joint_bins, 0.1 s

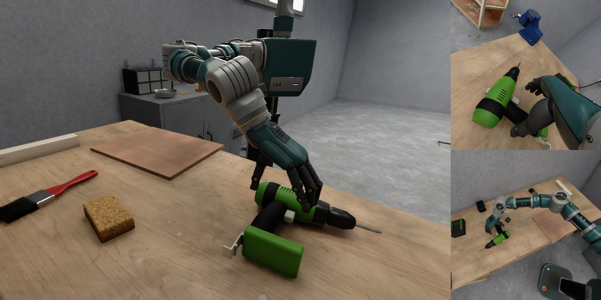R joints 89 43 -91 65 -68 57 140, 678 -193 85, 1 0 -100, 57 82 0, 90, tips 15 -5 124, 21 98 126, 4 100 125, -12 99 122, -28 99 105. Torso joints 680. Camera 1048 -353 337, -91 13 -40, 13 99 3

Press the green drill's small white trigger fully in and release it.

124 127 128 127 128 125 126 209 128 119 126 128 131 127 128 127 128 128 128 128 128 128 128 128
